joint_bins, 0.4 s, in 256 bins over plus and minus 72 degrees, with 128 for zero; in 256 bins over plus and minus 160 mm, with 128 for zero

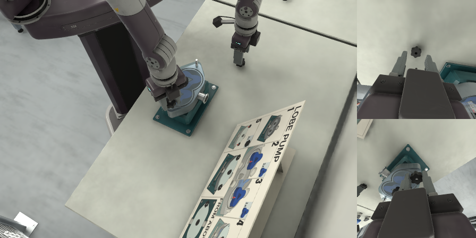R joints -41 42 28 86 0 23 33, 371 78 137, 0 0 -100, 13 -99 0, 32. L joints 44 23 74 80 5 3 -9, 254 376 57, 0 0 -100, 64 -77 0, 49. Torso joints 893. Base. Camera 852 -23 943, -46 11 -88, 38 92 -8

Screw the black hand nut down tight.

128 128 128 128 127 128 189 75 128 128 128 128 128 128 128 133 128 128 128 128
